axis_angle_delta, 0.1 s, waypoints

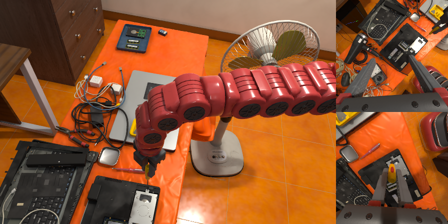R 666 -124 183, 1 2 -100, -84 54 1, 18. L 710 160 399, 33 -29 -90, -65 -76 1, 80. Camera 595 193 902, 6 -60 -80, -98 -20 7

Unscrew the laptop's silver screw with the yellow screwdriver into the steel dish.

right position: 0.1 0.1 -0.3; rotation: 0.00 -0.01 1.00 68.7; gripper: 0.1
left position: 0.0 0.0 0.0
